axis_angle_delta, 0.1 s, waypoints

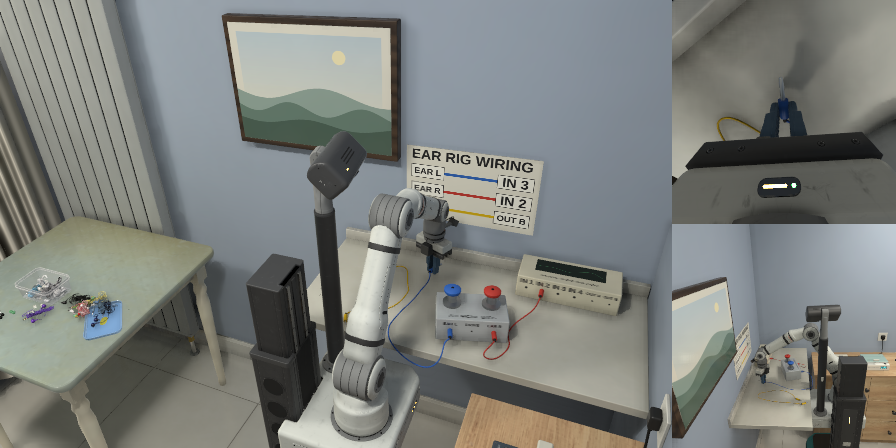R 101 543 39, 0 0 -100, 91 -42 0, 13. Base. Camera 467 -901 1144, -37 76 -53, 91 40 -6

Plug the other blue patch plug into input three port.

position: 4.2 -1.0 1.2; rotation: -0.09 -0.06 0.99 4.3; gripper: 0.0
base: -0.1 0.0 0.0
